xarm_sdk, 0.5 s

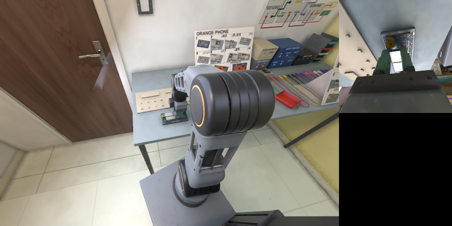R 367 -106 38, 0 0 -100, -97 24 0, 29. Base. Head -27 51. Camera 8 131 545, 56 -29 -77, -46 -89 0
arm.set_servo_cartesian([367.1, -105.9, 38.2, 179.8, 0.0, -103.8])
arm.set_gripper_position(262)
base.move(0.0, 0.0, 0.0)
head.move(-27.4, 50.5)

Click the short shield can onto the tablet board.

arm.set_servo_cartesian([376.8, -94.7, 110.7, 180.0, -0.1, -42.6])
arm.set_gripper_position(542)
head.move(-27.3, 50.4)
